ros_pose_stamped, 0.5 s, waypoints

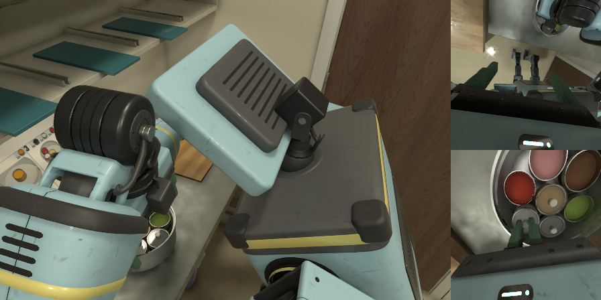R 451 109 928, 0 0 -100, -8 -100 0, 13. L 308 218 1206, 0 -21 -98, -2 -98 21, 110. Base. Camera 129 464 1582, 22 -75 -63, -95 -31 4
right_pose: {position: {x: 0.4515, y: 0.1087, z: 0.9277}, orientation: {x: -0.999, y: 0.039, z: 0.000, w: 0.000}}
right_gripper: {position: 0.0126}
left_pose: {position: {x: 0.3084, y: 0.2179, z: 1.2061}, orientation: {x: 0.994, y: -0.009, z: 0.003, w: 0.106}}
left_gripper: {position: 0.1100}
base: {forward: 0.0000, left: 0.0000, turn_left: 0.000}

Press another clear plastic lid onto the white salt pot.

right_pose: {position: {x: 0.4511, y: 0.1074, z: 0.9207}, orientation: {x: -0.999, y: 0.039, z: 0.000, w: 0.000}}
right_gripper: {position: 0.0066}
left_pose: {position: {x: 0.3084, y: 0.2175, z: 1.2055}, orientation: {x: 0.995, y: -0.010, z: 0.000, w: 0.098}}
base: {forward: 0.0000, left: -0.0006, turn_left: 0.000}
